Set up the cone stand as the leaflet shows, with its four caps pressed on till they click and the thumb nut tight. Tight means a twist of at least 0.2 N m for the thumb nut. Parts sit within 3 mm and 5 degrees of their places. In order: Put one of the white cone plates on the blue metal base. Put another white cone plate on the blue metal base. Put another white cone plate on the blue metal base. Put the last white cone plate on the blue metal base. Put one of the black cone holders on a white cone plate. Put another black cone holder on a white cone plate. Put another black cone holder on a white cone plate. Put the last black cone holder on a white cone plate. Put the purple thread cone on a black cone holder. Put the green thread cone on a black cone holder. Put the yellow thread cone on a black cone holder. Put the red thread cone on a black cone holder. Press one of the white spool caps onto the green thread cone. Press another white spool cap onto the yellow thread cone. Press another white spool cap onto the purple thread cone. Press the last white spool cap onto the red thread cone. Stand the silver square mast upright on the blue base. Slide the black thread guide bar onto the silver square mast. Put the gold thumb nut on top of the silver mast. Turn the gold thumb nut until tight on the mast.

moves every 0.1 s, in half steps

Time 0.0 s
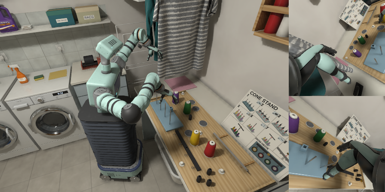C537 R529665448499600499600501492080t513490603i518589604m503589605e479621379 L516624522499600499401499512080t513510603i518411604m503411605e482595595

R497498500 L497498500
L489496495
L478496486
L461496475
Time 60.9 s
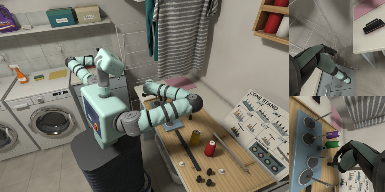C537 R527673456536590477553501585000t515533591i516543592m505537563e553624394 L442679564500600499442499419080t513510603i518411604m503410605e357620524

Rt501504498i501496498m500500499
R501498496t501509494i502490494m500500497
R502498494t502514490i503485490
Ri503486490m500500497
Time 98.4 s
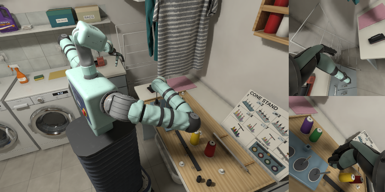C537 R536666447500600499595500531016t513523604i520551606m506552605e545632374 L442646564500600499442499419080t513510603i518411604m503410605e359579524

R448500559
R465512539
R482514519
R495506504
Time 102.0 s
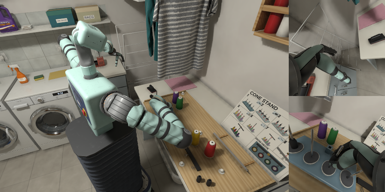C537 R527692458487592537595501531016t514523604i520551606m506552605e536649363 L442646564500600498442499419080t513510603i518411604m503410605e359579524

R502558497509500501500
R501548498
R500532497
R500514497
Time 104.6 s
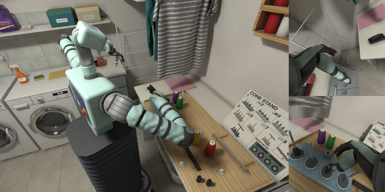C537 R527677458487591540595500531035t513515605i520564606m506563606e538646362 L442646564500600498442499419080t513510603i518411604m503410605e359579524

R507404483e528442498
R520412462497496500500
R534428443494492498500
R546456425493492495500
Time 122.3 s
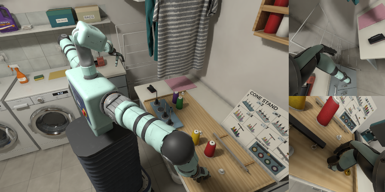C537 R558707345500600500599500514035t513516605i520563606m505563605e519596315 L442646564500600499442499419080t513510603i518411604m503410605e359579525

R497512500
hold
hold
hold
Rt500507500i500494500m500495500
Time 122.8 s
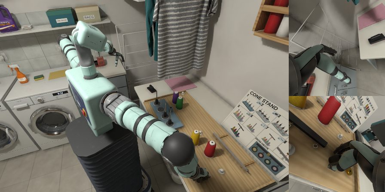C537 R557709345500600499599500514035t513516605i520563606m505563605e520597315 L442646564500600499442499419080t513510603i518411604m503410605e359579525

hold
R501496498t500507500i500493500m500495500
Rt500506500i500493500m500495500
Rt500505500i500493500m500495500
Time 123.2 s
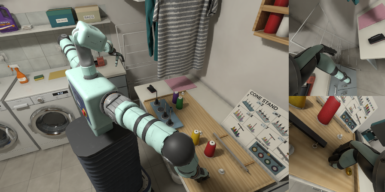C537 R558709345500600499599500514020t513523605i520556606m505557605e519597315 L442646564500600499442499419080t513510603i518411604m503410605e359579525

R499498502t500505500i500493500m500495500
Rt500500499i500498500
Rt500506498i499497499m500498499
Rt501511497i499495498m500497498
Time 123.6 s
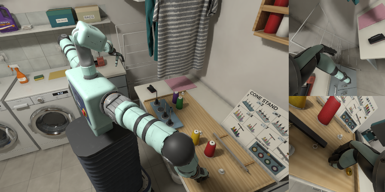C537 R558709346500600499599500514016t513524605i520552606m505554605e520597315 L442646564500600499442499419080t513510603i518411604m503410605e359579525

hold
hold
hold
R499480502
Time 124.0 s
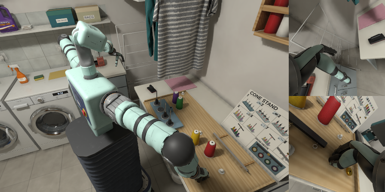C537 R557708346500600499599500514015t513526605i521552606m505555605e520597315 L442646564500600499442499419080t513510603i518411604m503410605e359579525

R498462506500498500500
R497442525500494500500
R493428547500488500500
R493432569500480500500
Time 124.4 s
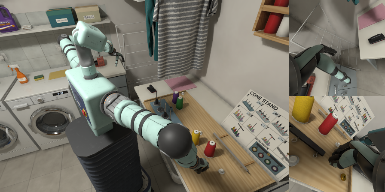C537 R557697351500600499598500519015t513526605i521552606m505555605e517588316 L442646564500600499442499419080t513510603i518411604m503410605e359579525

R494444584502476501500
R494454591502472501500
R494460594500468500500
R493464599500466500500
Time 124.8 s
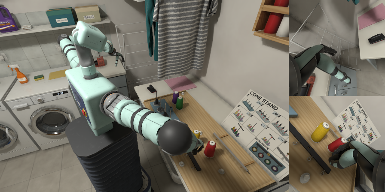C537 R555686373500600499591500542015t513526605i521552606m505555605e517586317 L442646564500600499442499419080t513510603i518411604m503410605e359579525

R493468599502466501500
R492470597502466501500
R487472597501464498500
R484474594501464498500e535534523
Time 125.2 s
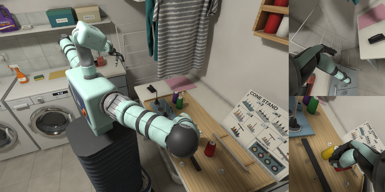C537 R553680395500600499576500565015t513526605i521552606m505555605e523593319 L442646564500600499442499419080t513510603i518411604m503410605e359579525

R481476592502464501500e539528531
R479476591502464501500
R478474590500464500500
R474474587500464500500
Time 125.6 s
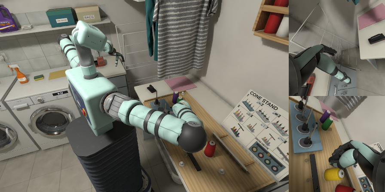C537 R549675415500600499555501583015t513526605i521552606m505555605e532600327 L442646564500600499442499419080t513510603i518411604m503410605e359579525

R470474587503464500500
R467474587503464500500
R464472588500464500500
R459470589500464500500
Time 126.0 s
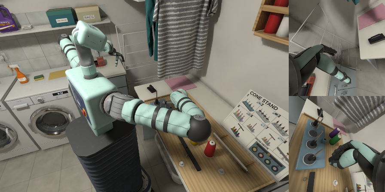C537 R542670434501600499530501595015t513526605i521552606m505555605e541606340 L442646564500600499442499419080t513510603i518411604m503410605e359579525

R454470588502466501500
R450472587502468501500
R448474586501468498500e525504589
R448478586501470498500
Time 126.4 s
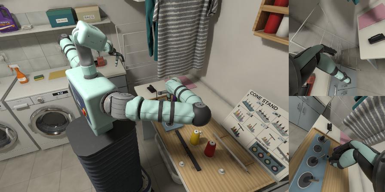C537 R532664454501600499505501600015t513526605i521552606m505555605e548608359 L442646564500600499442499419080t513510603i518411604m503410605e359579524

R450484587502472501500
R451494586502474501500
R454504578503478500500
R469518554503488500500
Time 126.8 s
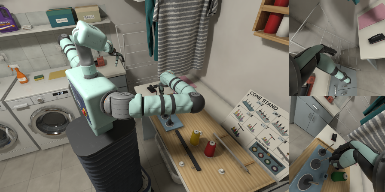C537 R522665473501600499487501599015t513526605i521552606m505555605e549611380 L442646564500600498442499419080t513510603i518411604m503410605e359579524

R484528526502496501500
R494520505
hold
hold
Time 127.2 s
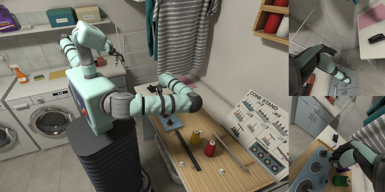C537 R521668475500600499486501599015t513526605i521552606m505555605e548615384 L442646564500600498442499419080t513510603i518411604m503410605e359579524

R500496497501500498500
hold
hold
R500498497
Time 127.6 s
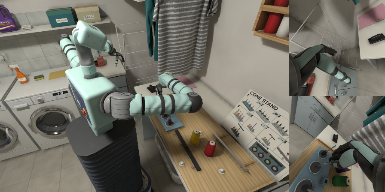C537 R521668475501600500486501599015t513526605i521552606m505555605e548615384 L442646564500600498442499419080t513510603i518411604m503410605e359579524

hold
R499498494
R500498493
hold
hold
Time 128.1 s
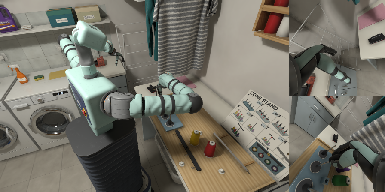C537 R521669474501600500486500599015t513526605i521552606m505555605e548615384 L442646564500600498442499419080t513510603i518411604m503410605e359579524

Rt502508497i498494498m500495498
hold
R501500498
R501504498
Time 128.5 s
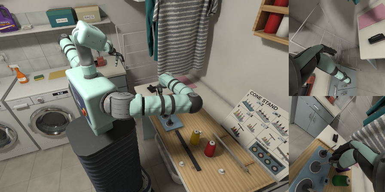C537 R521669474501600500486501599015t514526604i520552606m505554605e548615384 L442646564500600498442499419080t513510603i518411604m503410605e359579524

R501506498
R501506498
R501506498
R500510497
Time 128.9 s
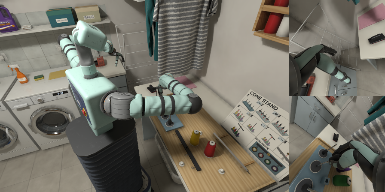C537 R521671475501600500486501599015t514525604i520552606m505554605e548616384 L442646564500600498442499419080t513510603i518411604m503410605e359579524

R498518496500500503500
R500532497499500504500t500509498i499495498m500497499
R501540498499500512500
R504540498497500525500
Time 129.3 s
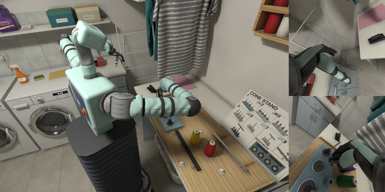C537 R521678475496600499486501599015t514525604i520551605m505554605e547621384 L442646564500600498442499419080t513510603i518411604m503410605e359579524

R504536498496500534500
R504534498496500534500
R507536497496500534500
R508540499496500534500
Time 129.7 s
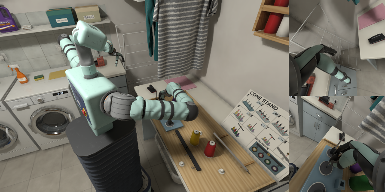C537 R521686475470595495485501599015t513525604i520551605m505554604e545629385 L442646564500600498442499419080t513510603i518411604m503410605e359579524

R507546500497502525500
R503556500499502512500
R501554498500500503500
R500542497t498509498i500496499m500498500
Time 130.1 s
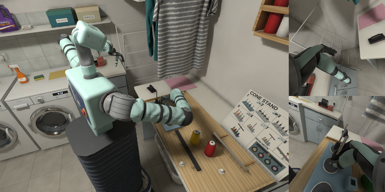C537 R522696475459591494486501599015t514525605i520551605m505554604e541639387 L442646564500600498442499419080t513510603i518411604m503410605e359579524

R501526496
hold
R500500497
hold
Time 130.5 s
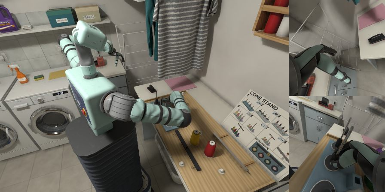C537 R522701475459591494486500599015t513525605i521552605m505554605e540641387 L442646564500600498442499419080t513510603i518411604m503410605e359579524

hold
Rt500505499i499498500m500498500
Rt501500500i500501500m500499500
Rt500499500m500501500
Rt500498500i500502500m500502500
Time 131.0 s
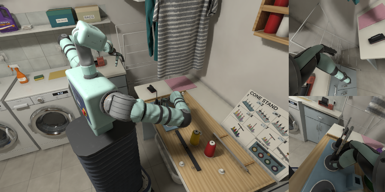C537 R522701475459591494486500599018t514524605i521553606m505555605e540641387 L442646564500600498442499419080t513510603i518411604m503410605e359579524

Rt499498500i500502500m500503500
Rt500497500i500503500m500503500
Rt500492500i500509500m500508500
Rm500506500
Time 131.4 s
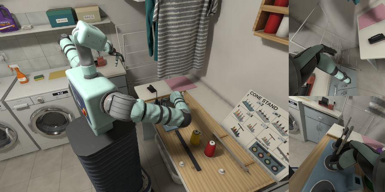C537 R522701475459591494486500599025t513520605i520557606m505559605e540641387 L442646564500600498442499419080t513510603i518411604m503410605e359579524

Rm500504500
hold
Rt499500500
hold
R500486497
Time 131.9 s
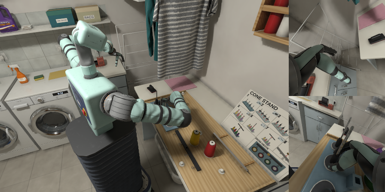C537 R522701475459591494486500599035t513516605i520563606m505563605e540641387 L442646564500600498442499419080t513510603i518411604m503410605e359579524

R500466497
R508452499500502500500
R526448501500506497500
R541454505499510492500
